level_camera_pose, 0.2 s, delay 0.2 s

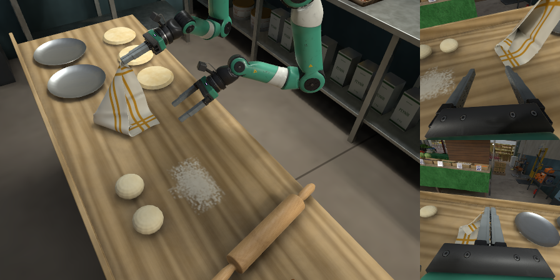R -282 614 952, -80 27 -54, -56 0 83, 1. L -102 731 831, -79 53 -29, -34 0 94, 71. Base. Camera 825, 0 72 69, 100 0 0
R430654488420527446444500583001 L475683458421553471466500594071 B500500500

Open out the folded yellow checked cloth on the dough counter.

R428648490419523447445500584001 L470689474419558489486500599071
